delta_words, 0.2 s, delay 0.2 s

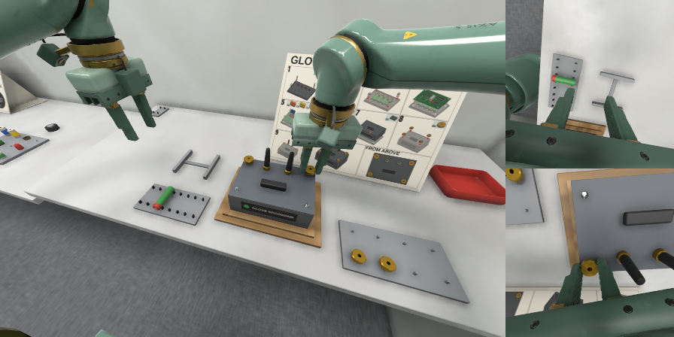R 133 270 275, 0 100 -1, -99 0 11, 23. L -242 194 321, 0 100 0, 27 0 96, 45. Base. Camera 1186, 0 70 71, 100 0 0

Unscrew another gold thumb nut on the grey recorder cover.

R right 0 ccw 1 close 4 L right 0 B500500500
